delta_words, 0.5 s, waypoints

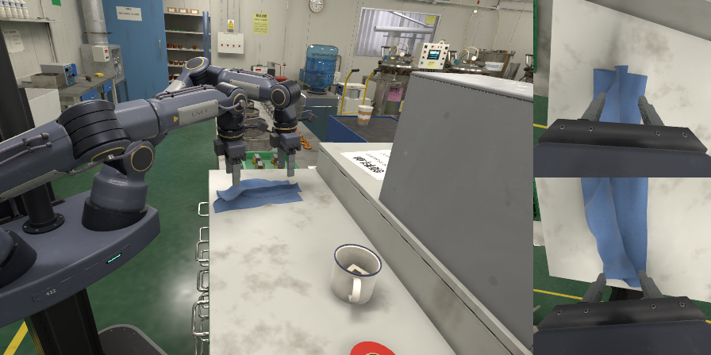R -74 371 774, 4 99 13, 37 11 -92, 59. L 83 369 843, 10 99 3, 34 -1 -94, 60. Camera 456, 3 43 90, 100 -6 0

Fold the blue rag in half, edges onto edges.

R right 10 down 19 near 37 tipaway 28 ccw 9 tipleft 18 close 24 L right 0
